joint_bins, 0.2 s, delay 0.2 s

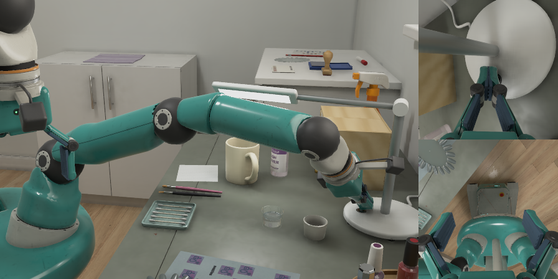R joints -39 45 39 -16 108 36, 480 33 935, 0 0 -100, 0 -100 0, 96. L joints 21 51 35 -62 73 16, 587 630 779, -1 69 -72, 48 -63 -61, 0. Torso joints 274. Camera 1049 -83 1189, -77 55 -33, 58 81 0

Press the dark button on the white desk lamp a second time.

128 128 128 128 128 128 255 128 127 132 127 127 130 0 128
